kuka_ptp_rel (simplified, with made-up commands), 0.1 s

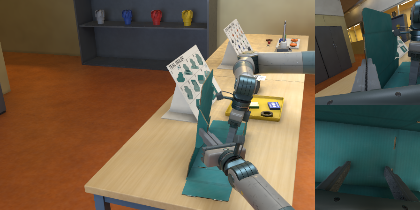R joints 82 21 -88 122 -109 95 -80, 504 -21 797, 21 0 -98, 0 -100 0, 90. L joints 18 66 -35 130 69 1 -11, 557 185 944, 64 -77 8, -76 -64 -7, 2. Torso joints 579. Base. Camera 282 1271 1511, 35 -86 -38, -93 -35 -5

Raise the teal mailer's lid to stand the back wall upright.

R: GRIP(90.2)
L: PTP_REL {A1 -0.01, A2 0.31, A3 -0.43, A4 0.10, A5 -0.13, A6 0.55, A7 0.09}
L: GRIP(0.0)
